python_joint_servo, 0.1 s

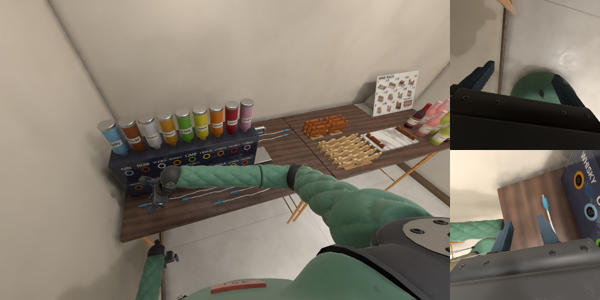R joints 44 23 -77 110 53 -60 -8, 560 191 908, 3 61 -79, 100 -6 0, 46. L joints -12 5 -7 79 4 -67 6, 440 243 429, 0 0 -100, 0 -100 0, 110. Torso joints 856. Base. Camera 137 -22 1616, 66 -19 -72, -28 -96 0
right.servo_j([0.762, 0.402, -1.342, 1.926, 0.920, -1.039, -0.145])
right.gripper.move(0.046)
left.servo_j([-0.208, 0.089, -0.116, 1.381, 0.066, -1.161, 0.106])
left.gripper.move(0.110)
torso.move(0.856)
base.move(0.000, 0.000, 0.000)

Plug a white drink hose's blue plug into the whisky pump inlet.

right.servo_j([0.758, 0.366, -1.344, 1.827, 0.941, -0.981, -0.209])
